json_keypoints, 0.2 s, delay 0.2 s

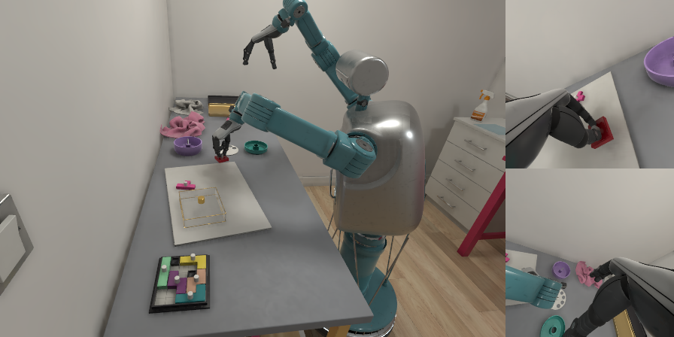R 543 16 407, 0 0 -100, 100 0 0, 96, tips 15 -12 123, 21 106 124, 4 106 125. L 616 163 75, 0 0 -100, -37 -93 0, 1, tips 15 -35 125, 16 -58 126, 7 -44 69. Camera 127 1035 584, 32 -81 -50, -91 -41 7
{"right": {"points": [543.2, 15.6, 527.0, 485.1, 15.6, 407.0, 601.1, 15.6, 406.9], "thumb": [15.0, -11.9, 123.1], "index": [21.2, 105.6, 124.3], "middle": [4.0, 106.2, 125.3]}, "left": {"points": [616.2, 163.1, 195.2, 611.9, 153.4, 75.2, 619.7, 172.8, 75.1], "thumb": [15.1, -35.4, 124.8], "index": [16.2, -58.4, 125.9], "middle": [6.7, -44.2, 68.7]}}

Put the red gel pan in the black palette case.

{"right": {"points": [542.8, 15.9, 527.2, 484.7, 15.9, 407.2, 600.7, 15.9, 407.2]}, "left": {"points": [590.9, 240.7, 225.4, 587.0, 233.3, 105.3, 595.6, 251.4, 105.6], "thumb": [15.3, -40.0, 123.6], "index": [16.8, -53.8, 124.7], "middle": [6.7, -44.2, 68.5]}}
